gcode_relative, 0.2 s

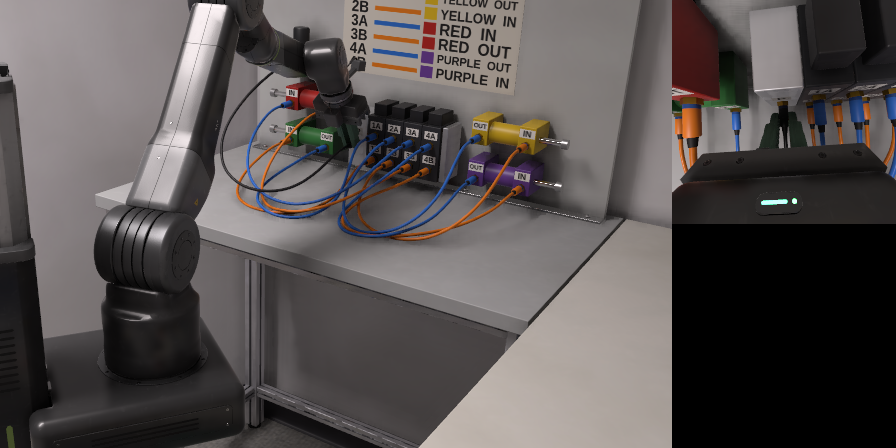R 605 470 94, 41 27 -87, 55 -83 0, 12. Base. Camera -150 -1106 565, 39 85 -36, 91 -41 4

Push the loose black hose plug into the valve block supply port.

G91 G1 X-0.2 Y-0.4 Z0.0 A0.0 B0.0 C0.0 S23.7
